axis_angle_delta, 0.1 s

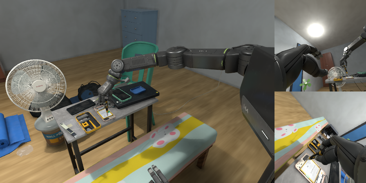R 671 -296 105, 5 0 -100, 61 79 3, 6, tips 12 30 104, 20 48 105, 6 49 104, -8 36 46, -19 35 42. L 399 82 109, 53 -82 -19, -42 -7 -90, 41, tips 12 -13 105, 20 -66 106, 5 -66 105, -8 -34 55, -18 -33 50. Camera 415 414 602, 11 -86 -50, -99 -13 0

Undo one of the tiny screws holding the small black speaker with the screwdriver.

right position: 0.0 0.0 0.2; rotation: 0.00 0.00 -1.00 23.5; gripper: 0.0; thumb: 0.2 1.3 -0.5; index: -0.2 -0.7 -0.3; middle: -0.1 -0.7 -0.3; ring: 0.0 -0.1 0.1; little: 0.0 0.0 0.0
left position: 0.0 0.0 0.0; rotation: 0.77 -0.63 0.10 0.1; thumb: 0.0 0.0 0.0; ring: 0.0 0.0 0.0; little: 0.0 0.0 -0.1
